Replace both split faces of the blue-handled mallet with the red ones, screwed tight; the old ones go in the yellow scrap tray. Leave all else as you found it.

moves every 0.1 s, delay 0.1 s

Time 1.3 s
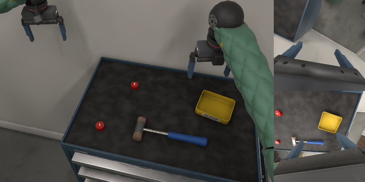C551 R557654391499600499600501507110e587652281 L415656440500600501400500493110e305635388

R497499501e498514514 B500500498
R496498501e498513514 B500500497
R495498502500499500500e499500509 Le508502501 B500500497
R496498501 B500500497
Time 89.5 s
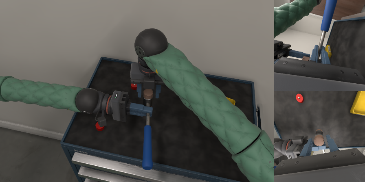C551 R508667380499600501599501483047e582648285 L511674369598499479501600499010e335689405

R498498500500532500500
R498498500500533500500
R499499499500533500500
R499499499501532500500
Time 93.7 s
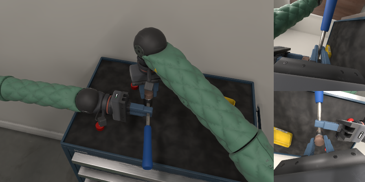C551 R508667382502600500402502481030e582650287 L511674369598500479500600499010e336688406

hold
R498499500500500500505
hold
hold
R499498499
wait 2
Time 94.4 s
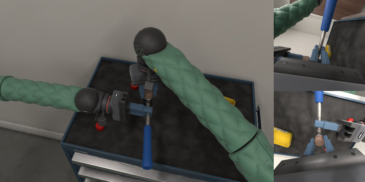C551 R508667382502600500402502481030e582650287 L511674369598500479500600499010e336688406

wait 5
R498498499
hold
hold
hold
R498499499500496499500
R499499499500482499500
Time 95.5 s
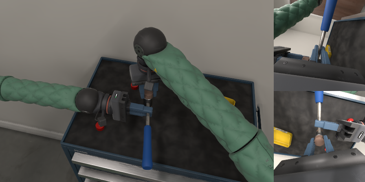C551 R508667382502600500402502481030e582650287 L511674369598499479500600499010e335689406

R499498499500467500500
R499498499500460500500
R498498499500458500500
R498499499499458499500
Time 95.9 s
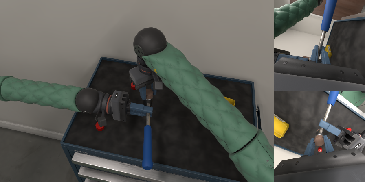C551 R508666382502600501420503440030e582651287 L511674369598499479500600499010e335689406

R498498499499457499500
R499498499499458500500
R499498499499458500500
R499498499499458500500
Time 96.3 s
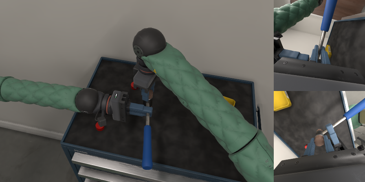C551 R507666382502600502468503405030e582651287 L511674369598499479500600499010e336689406

R498499498499458499500
R498499499499457499500
R498498499499458499500
R498498499499458500500
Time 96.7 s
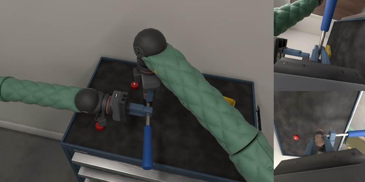C551 R507667381501600503527502404030e582651287 L511674369598499479501600499010e335689405

R499498499499458499500
R499499499499458499500
R499498499499457499500
R498498499499458499500
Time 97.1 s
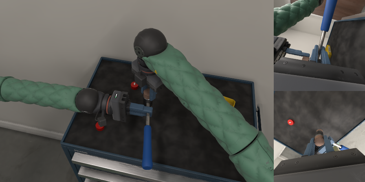C551 R508666380500600502576502435030e582652286 L511674369598499479501600499010e335689405

R498498499499457499500
R498499499499458499500
R499499499499458499500
R499498499499462499500
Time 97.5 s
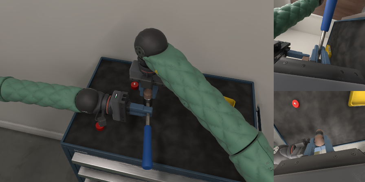C551 R508666380499600502600501490030e582652286 L511674369598499479501600499010e335689405

R499498499499476499500
hold
hold
R498498499500500500500
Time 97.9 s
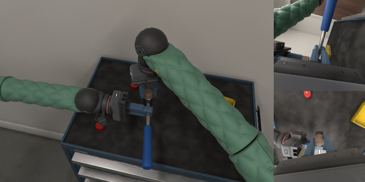C551 R509666380499600501598501519030e582652287 L511674369598499479501600499010e335689405

hold
R499498499e499498502
hold
R499497499e500493502
R498497499
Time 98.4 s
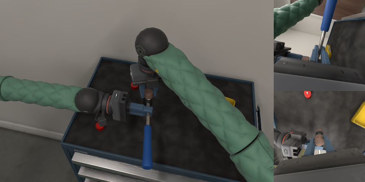C551 R509666380499600501598501519030e582650286 L511674369598499479501600499010e335689405

R499496499e500492502
R499499499e498503503
hold
L498499499
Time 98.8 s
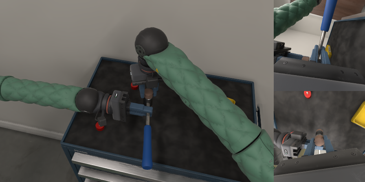C551 R509666380499600501598501519030e582649286 L511674369598499479501600499010e335688405

hold
hold
hold
hold
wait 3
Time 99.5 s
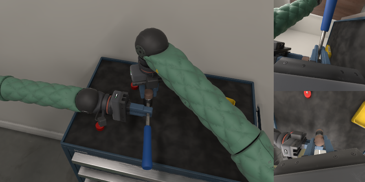C551 R509667380499600501598501519030e582649286 L511674369598499479500600499010e335688406

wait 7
R498498499500500500517
hold
hold
hold
hold
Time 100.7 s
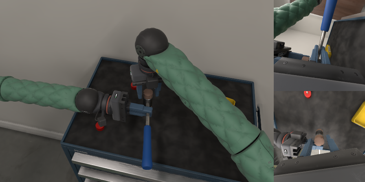C551 R508666380499600501598501519047e582649286 L511674369598499479501600499010e335689405

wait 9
R499499499500503500500
R499499499500514500500
R499498499500526500500
R498498500501532500500
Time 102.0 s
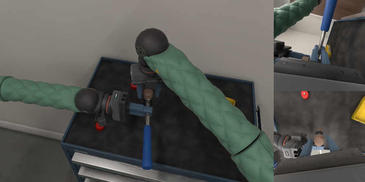C551 R508667380499600501600501500047e582650285 L511674369598499479501600499010e335689405

R498498500501532500500
R498498499500533500500
R498498499500533500500
R498498499500533500500
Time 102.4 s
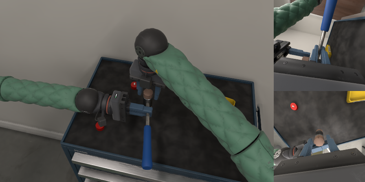C551 R508667380499600502589502455047e582650286 L511674369598499479501600499010e335689405

R499498499501532500500
R499498499501532500500
R498498499500532500500
R498498500500533500500
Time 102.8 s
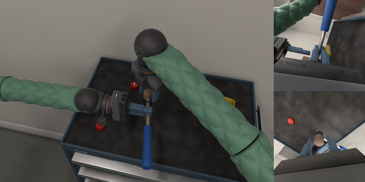C551 R507667380500600503560502420047e582650286 L511674369598499479501600499010e335689405

R498498500500533500500
R499499499501533500500
R499499499501532500500
R499498499500533500500
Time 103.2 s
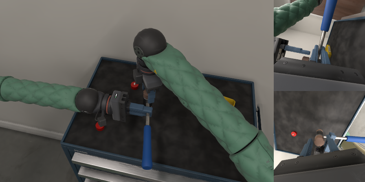C551 R507667381501600503518503402047e582650286 L511674369598499479501600499010e335689405

R498498499500533500500
R498498499501532500500
R498498499501532500500
R498498499500533500500
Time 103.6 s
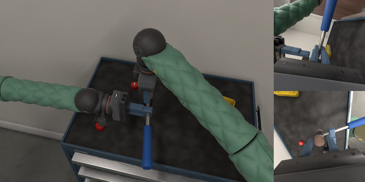C551 R507666382502600503471503404047e582651287 L511674369598499479501600499010e335689405

R498499499500532500500
R498499499500532500500
R499498499501532500500
R499498499501533500500
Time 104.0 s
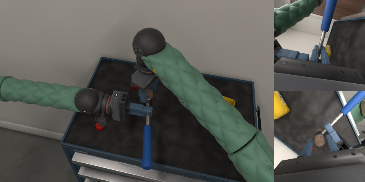C551 R508667382503600502432503427047e581651287 L511674369598499479501600499010e335689405

R499498499500532500500
R498499499500533500500
R498498499500532500500
R498498499500529500500
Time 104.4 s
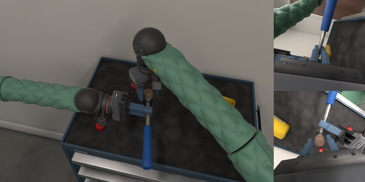C551 R508667382503600500406503466047e581652288 L511674369598499479501600499010e335689405

R498498499500518500500
hold
hold
hold
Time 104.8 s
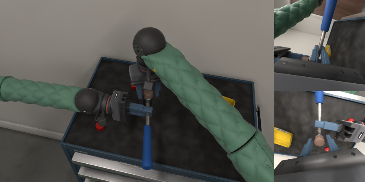C551 R508667382503600500402503481047e581652288 L511674369598499479501600499010e335689405

R499498500
hold
hold
R498498499500500500496
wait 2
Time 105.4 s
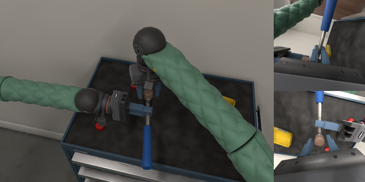C551 R508666382503600500402503481043e581652288 L511674369598499479501600499010e335689405

R499499499501500500496
hold
R499498499500500499496
hold
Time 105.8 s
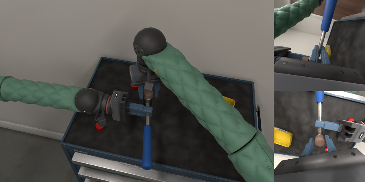C551 R509667382503600500402503481035e581652288 L511674369598499479501600499010e335689405

R498498500500500500496
hold
R499499499500500500496
hold
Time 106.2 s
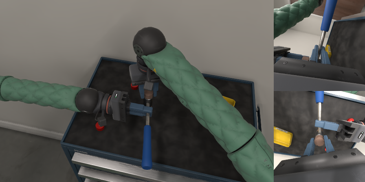C551 R508667382503600500402503481030e581652288 L511675369598499479500600499010e335688406

R498498499500500500496
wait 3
R499499499500500500505
hold
hold
R498498499
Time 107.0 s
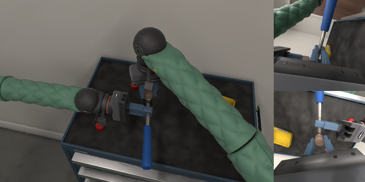C551 R508667382503600500402503481030e581652288 L511675369598500479500600499010e335688406

hold
hold
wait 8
R499498499500497499500
R499498499500482499500
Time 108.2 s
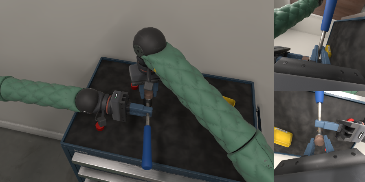C551 R508666382503600500402503480030e581652288 L511674369598499479500600499010e335688405

R498499499500467500500
R498499499499459500500
R498498499499458499500
R499498500499458499500
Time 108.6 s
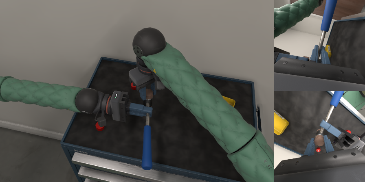C551 R508666382503600501425503434030e581652288 L511674369598499479501600499010e335689405

R499498499499458500500
R499498499499458500500
R498498499500458500500
R498499499499457500500
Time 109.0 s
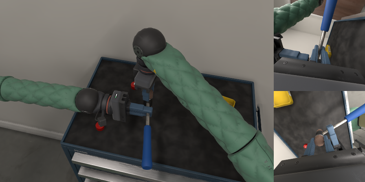C551 R507666382502600503476503403030e581652287 L511674369598499479501600499010e335689405

R498498499499458500500
R498498499499458499500
R498498499499457499500
R498499499499458500500
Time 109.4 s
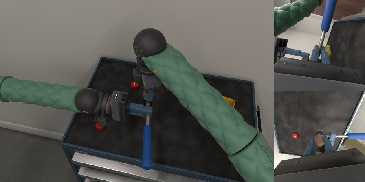C551 R507666381501600503535503406030e581652287 L511674369598499479501600499010e335689405

R499498499499459500500
R499498499499458499500
R498498499499457499500
R498499499499458499500
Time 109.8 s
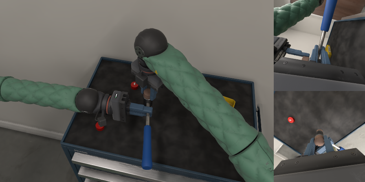C551 R508666380499600503581502442030e582652286 L511674369598499479501600499010e335689405

R498499499499458499500
R498498499499458499500
R498498499499458499500
R498498499499461499500
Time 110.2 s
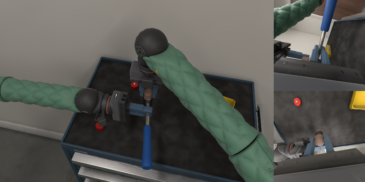C551 R508666380499600502600501498030e581652286 L511674369598499479501600499010e335689405

R499498499499476499500
hold
hold
R499498499500500500500
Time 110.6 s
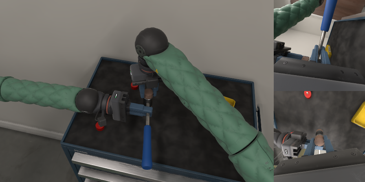C551 R509666380499600501598501519030e581653287 L511674369598499479501600499010e335689405

hold
Re499497503
hold
R498497499e500493502
